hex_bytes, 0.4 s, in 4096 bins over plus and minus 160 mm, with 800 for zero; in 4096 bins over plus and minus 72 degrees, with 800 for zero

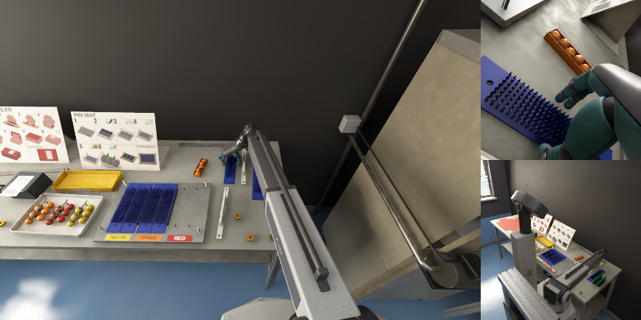R -52 807 762, 1 100 0, -100 1 3, 58, tips 15 11 122, 23 84 123, 6 84 123, -8 31 78, -18 32 70. Base. Head 1 46. Camera 832, 0 72 70, 100 0 0

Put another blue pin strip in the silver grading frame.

7FF80381580080080070D7FF8428008007CA8008007B9800800800800800800800800800800800800
